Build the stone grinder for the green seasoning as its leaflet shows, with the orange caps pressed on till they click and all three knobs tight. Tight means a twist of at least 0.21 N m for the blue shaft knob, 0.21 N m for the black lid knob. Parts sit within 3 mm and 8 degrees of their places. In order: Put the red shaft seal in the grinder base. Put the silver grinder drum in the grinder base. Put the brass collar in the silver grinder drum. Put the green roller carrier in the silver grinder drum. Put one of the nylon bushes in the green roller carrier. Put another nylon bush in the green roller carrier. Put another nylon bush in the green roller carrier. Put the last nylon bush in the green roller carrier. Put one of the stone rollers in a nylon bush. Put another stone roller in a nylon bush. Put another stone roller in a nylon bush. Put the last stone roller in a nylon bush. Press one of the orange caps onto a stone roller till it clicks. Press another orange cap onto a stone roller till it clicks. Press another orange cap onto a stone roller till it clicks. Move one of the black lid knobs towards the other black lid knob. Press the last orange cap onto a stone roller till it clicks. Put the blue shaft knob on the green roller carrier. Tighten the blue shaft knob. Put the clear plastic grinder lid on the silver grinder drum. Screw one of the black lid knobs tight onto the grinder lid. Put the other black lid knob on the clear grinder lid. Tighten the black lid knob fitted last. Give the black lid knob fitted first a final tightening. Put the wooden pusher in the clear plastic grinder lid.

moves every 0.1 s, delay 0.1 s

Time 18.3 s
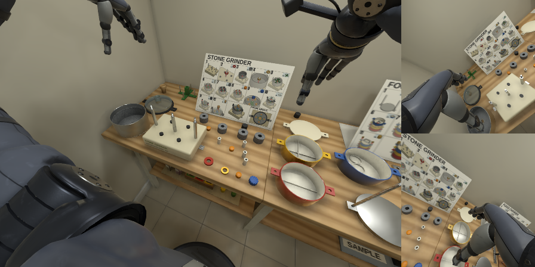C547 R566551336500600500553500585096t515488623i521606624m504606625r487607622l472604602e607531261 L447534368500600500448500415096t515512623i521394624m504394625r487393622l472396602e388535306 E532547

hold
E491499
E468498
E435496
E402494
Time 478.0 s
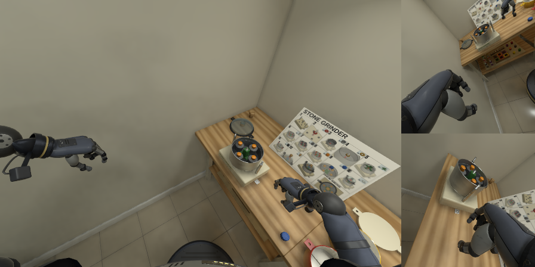C549 R586668306499600500487500599030t515516624i515578625m506544574r490541566l478539559e598619206 L410615315501600500424500435018t515477624i515429625m506457574r490459566l479461560e363545231 E500549

R505522463499508500500
R506521462500507500500
R507520462500506500500
R506519462500505500500
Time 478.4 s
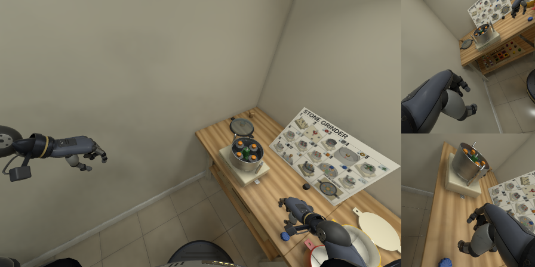C549 R589677289499600499499501600030t515516624i515578625m506544574r490541566l478539559e589615190 L410615314501600500424500435018t515477624i515429625m506457574r490459566l479461560e363545231 E500549

R506517465500504499500
R506515470500504499500
R504510479500503500500
R503507486500502500500
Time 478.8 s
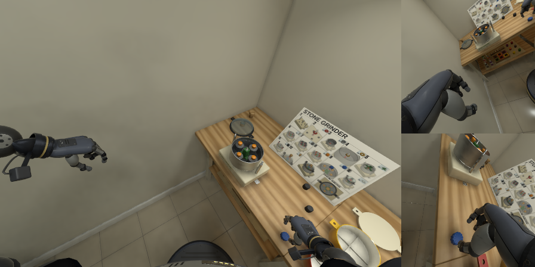C549 R592684275499600500505500600030t515516624i515578625m506544574r490541566l478539559e584608179 L410615315501600500424500435018t515477624i515429625m506457574r490459566l479461560e363545231 E500549

hold
R500501498
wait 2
R500501500
R499503500t500505500i500495500m500500499
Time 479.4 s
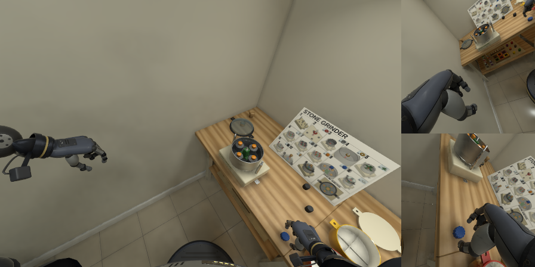C549 R592685272500600500506500600030t515516624i515578625m506544574r490541566l478539559e583606176 L410615314501600500424500435018t515477624i515429625m506457574r490459566l479461560e363545231 E500549

R498506501t500501500i500499500m500499500
R498509501t500506500i500494500m500500499
R499511501t500499500i500501500m500500501
R500512500
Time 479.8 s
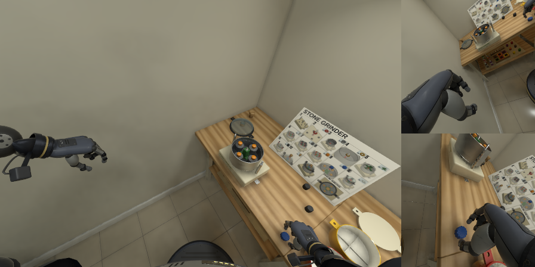C549 R591688273500600500506500600025t515519624i515575625m506543574r490541566l478539559e582607177 L410615315501600500424500435018t515477624i515429625m506457574r490459566l479461560e363545231 E500549

R500511500
R500509500
R500507500
R500504500
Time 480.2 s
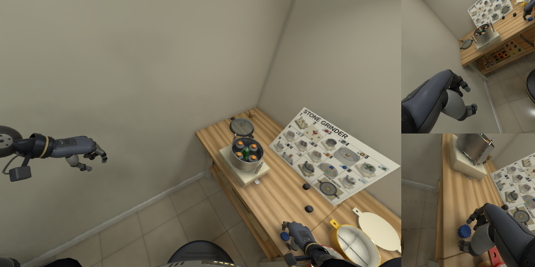C549 R591693273500600500506500600027t515518624i515576625m506544575r490541566l478539559e582609179 L410615314501600500424500435018t515477624i515429625m506457574r490459566l479461560e363545231 E500549

R500502500
hold
hold
Rt500504500i500496500
Rt500505500
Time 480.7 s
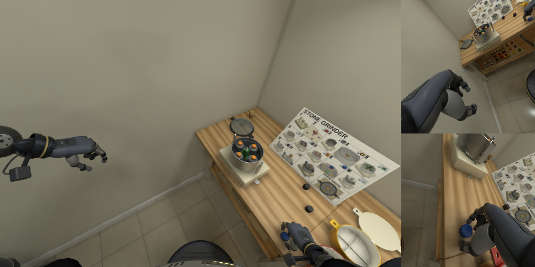C549 R591694273500600500506500600026t515518624i515575625m506544575r490541566l478539559e582609179 L410615315501600500424500435018t515477624i515429625m506457574r490459566l479461560e363545231 E500549

Ri500496500
Rt500504500i500496500
Ri500496500
Rt500503500i500496500
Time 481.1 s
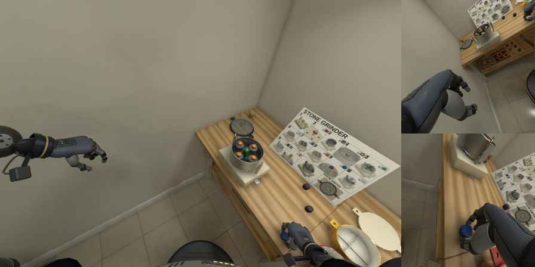C549 R591694273500600500506500600018t515524624i515570625m506544575r490541566l478539559e582609179 L410615314501600500424500435018t515477624i515429625m506457574r490459566l479461560e363545231 E500549

Rt500503500i500496500
Rt500504500i499500500
Rt500503499i500496499m500500499
Rt500507498i501491498m500500497r500500498l501500498
Rt500511497i502486496r500500497
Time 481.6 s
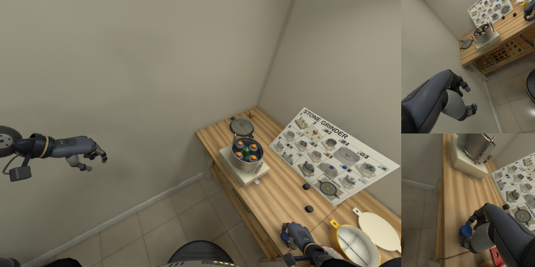C549 R591694273500600500506500600016t516525624i515569625m506544575r490541566l478539559e582609179 L410615315501600500424500435018t515477624i515429625m506457574r490459566l479461560e363545231 E500549

Ri502488497m500500497l501500497
Rt501512497m500500497r500500497
Rm500500497r500500497l500500498
Rm500500497l500500498
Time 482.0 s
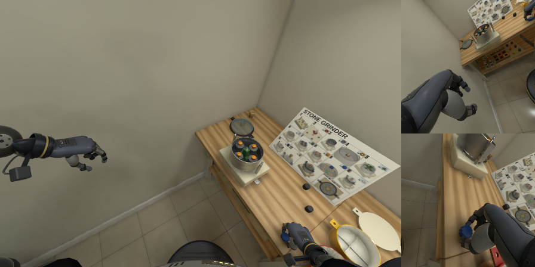C549 R591694273500600500506500600015t515526624i516567625m506544571r490541562l479539556e582609179 L410615314501600500424500435018t515477624i515429625m506457574r490459566l479461560e363545231 E500549

Ri501488497m500500497r500500497l500500498
hold
Rt501508499i500492498m500500497r500501497l500501498
Rt501504499i500495499m500500497
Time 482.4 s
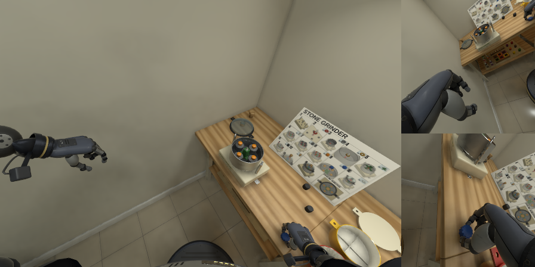C549 R591694273500600500506500600015t515526624i516567625m507544567r490540559l479539554e582609179 L410615315501600500424500435018t515477624i515429625m506457574r490459566l479461560e363545231 E500549

R500499500m500501498
R500495501m500501500r499501500l500501500
R499490502i501495499m500500501
R498482504
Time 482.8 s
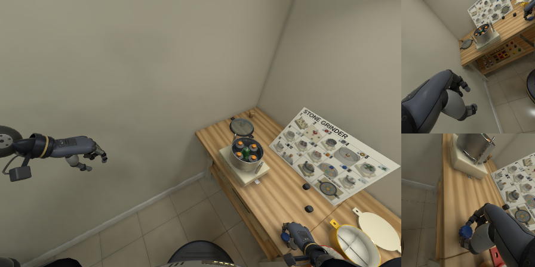C549 R591693273500600500506500600016t516525624i515567625m507544564r490542557l479541552e582609179 L410615314501600500424500435018t515477624i515429625m506457574r490459566l479461560e363545231 E500549

R497474506
R496471511500501499500t500506499
R494472517i501494499
R492475525500500500500t500507499e494514513
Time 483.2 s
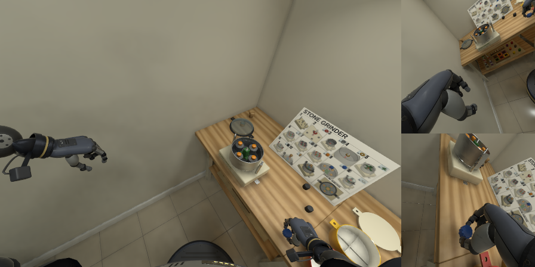C549 R590681277500600500507500600016t516525624i515567625m507544565r490542558l478541553e580609179 L410615315501600500424500435018t515477624i515429625m506457574r490459566l479461560e363545231 E500549

R491478529m500500499e496519519
R491479531l500500499
R491479531i500493498m500501499
R490478531
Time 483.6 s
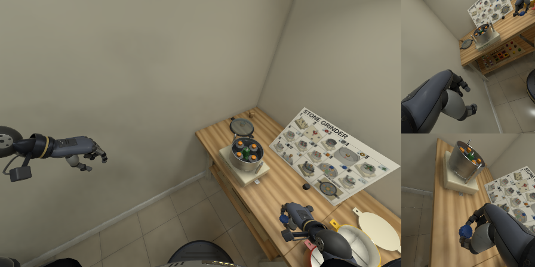C549 R586673287500600500507500600015t515526624i516568625m507544564r490542558l478541553e579616185 L410615314501600500424500435018t515477624i515429625m506457574r490459566l479461560e363545231 E500549

R490478530
R490478530500499500500
R490478530500497500500
R490477529500497500500
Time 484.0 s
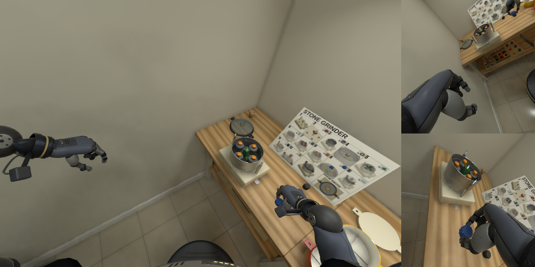C549 R581662302500600500506500600016t515525624i515567625m507545564r490542558l478541552e581625202 L410615315501600500424500435018t515477624i515429625m506457574r490459566l479461560e363545231 E500549

R491476529500497500500
R491476529500497500500
R490477529500497500500
R490479530500497500500
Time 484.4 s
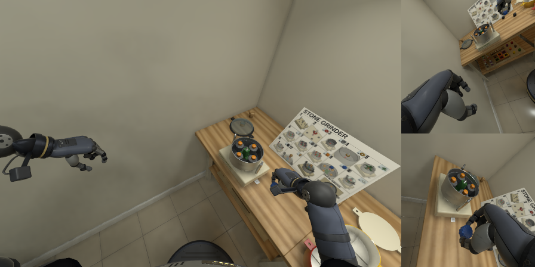C549 R577652315501600500501500600016t515525624i515567625m507545564r490542558l478541552e584630219 L410615315501600500424500435018t515477624i515429625m506457574r490459566l479461560e363545231 E500549

R490482532500497501500
R490488534
R489493535
R488496536
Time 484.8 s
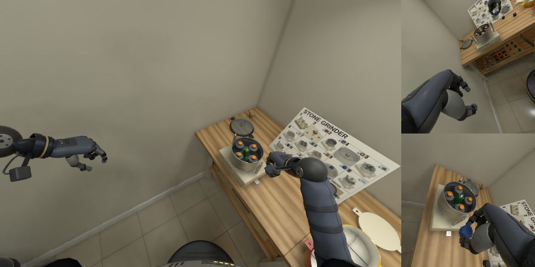C549 R573646327500600499498501600016t515525624i515567625m507545564r490542558l478541552e585631233 L410615314501600500424500435018t515477624i515429625m506457574r490459566l479461560e363545231 E500549

R488498536
R488499536t500508499r500501499e487499535
R487499536501500500500t500509498i502492498m500500499
R488500536t500510498i502490498r500501499
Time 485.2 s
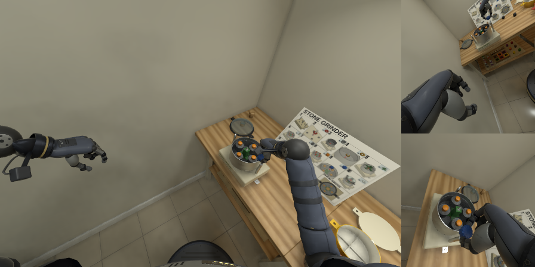C549 R568645343500600499498501600016t515525624i515567625m507545564r490542557l478541552e581631249 L410615314501600500424500435018t515477624i515429625m506457574r490459566l479461560e363545230 E500549

R488502534t501511497i502489497l500500499
R490507529t501512497i502488497r500500499
R491511524i501488497
R494510517t501512497
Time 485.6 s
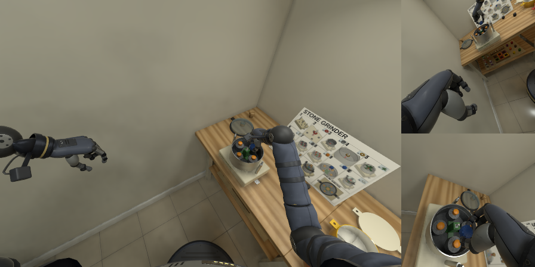C549 R563646358500600499498501600015t515526624i516567625m507545563r490543556l478541551e577629262 L410615314501600500424500435018t515477624i515429625m506457574r490459566l479461560e363545230 E500549

R496507510
R498504505t501510498i502490498
Rt500506499i501493499
Rt500505499i501495499m500500501r500500501l501500501
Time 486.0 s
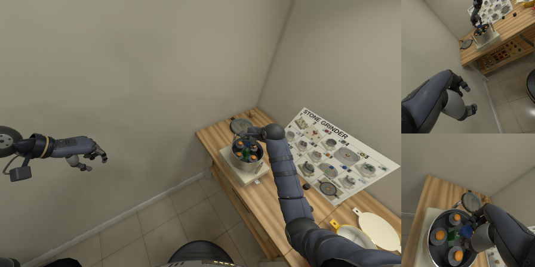C549 R561650363500600500498500600015t515526624i515567625m507545563r490543556l478541551e574628266 L410615314501600500424500435018t515477624i515429625m506457574r490459566l479461560e363545230 E500549

Rm500500502
Rr500499502l501500502
R500501500
R500502500
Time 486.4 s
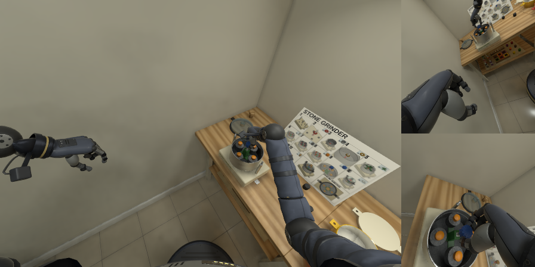C549 R561650363500600500498500600016t515526624i515568625m507545565r490542558l478541552e574628266 L410615314501600500424500435018t515477624i515429625m506457574r490459566l479461560e363545231 E500549

R501505500
R501506500
R501507500
R500507500
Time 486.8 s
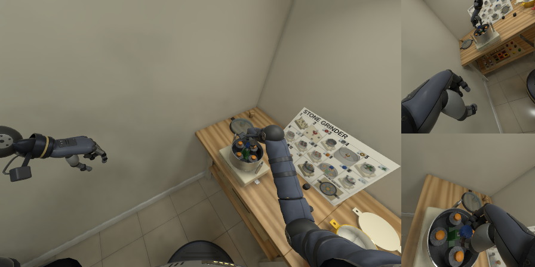C549 R561652363500600500498500600016t515526624i515568625m507545565r490542558l478541553e574629265 L410615314501600500424500435018t515477624i515429625m506457574r490459566l479461560e363545231 E500549

R500505500
R500503500
hold
hold
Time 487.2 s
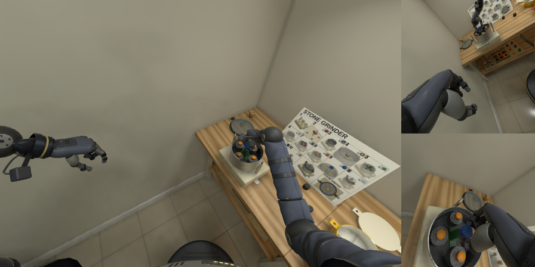C549 R561654363500600500498500600016t515526624i515568625m507545565r490542558l478541553e574629265 L410615314501600500424500435018t515477624i515429625m506457574r490459566l479461560e363545231 E500549

hold
R500500500
R500501500
R500503500
R500503500t501505499m500499501
R500503500
R500503500
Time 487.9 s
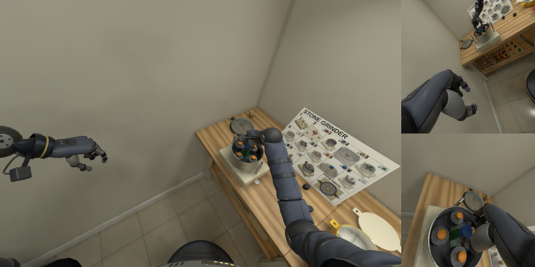C549 R561655364500600500498500600015t515526624i515568625m507544565r490542558l478541553e574629264 L410615314501600500424500435018t515477624i515429625m506457574r490459566l479461560e363545231 E500549

R500503500
R500503500
R500503499
R500503499
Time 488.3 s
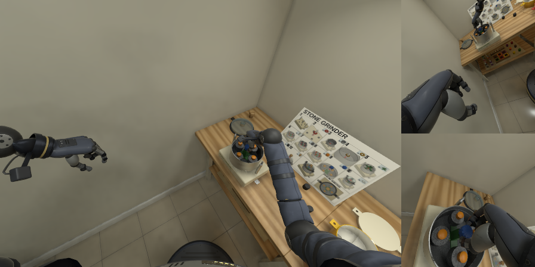C549 R561656364500600500498500600015t515526624i515568625m507544566r490542558l478541553e574629264 L410615314501600500424500435018t515477624i515429625m506457574r490459566l479461560e363545231 E500549

R500503500
R500503500e505499500
R500503500e507498500
R500500500t501507499i500493499e497501500
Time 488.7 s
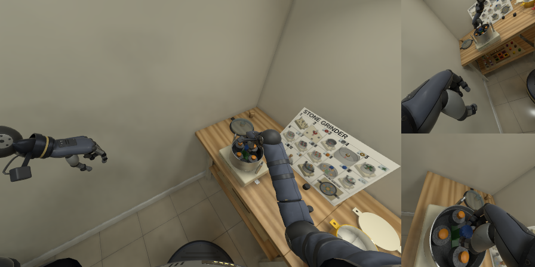C549 R561657364500600500498500600015t515526624i516567625m507544566r490542558l478541553e575629264 L410615315501600500424500435018t515477624i515429625m506457574r490459566l479461560e363545231 E500549

Rm500500499
R500500500r500500499
Rm500501499
hold
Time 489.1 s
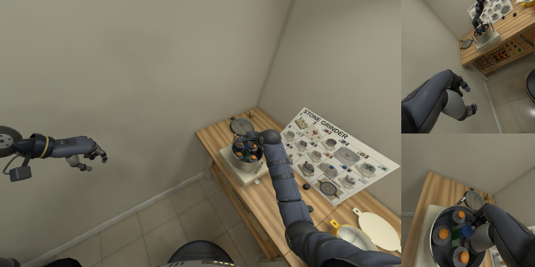C549 R561657363500600500498500600015t515526624i515567626m507544565r490542558l478541553e574629264 L410615314501600500424500435018t515477624i515429625m506457574r490459566l479461560e363545231 E500549

hold
Rm500500501r500500501l500500501
Rt500496500i500503500m500499502r500500502l500500502
Rt498495500i501505500m500499503r500499503
Rt493497500i507503500m500500503l501499502
Rt486502500i513498500m500500503r500500502
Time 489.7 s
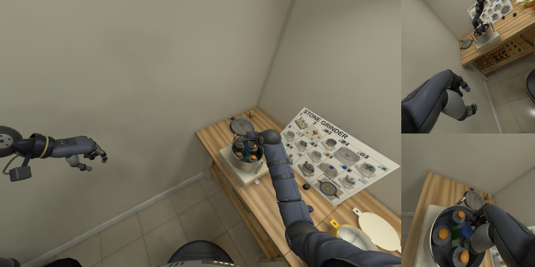C549 R561657363500600500498500600019t515523624i515570626m507544566r490542560l478541554e574629264 L410615315501600500424500435018t515477624i515429625m506457574r490459566l479461560e363545231 E500549

Rt484507500i516493500r500500502l500500502
Rt488509500i511492500m500500502
Rt497510500i503491499
Rt506512500i496489498r500500501
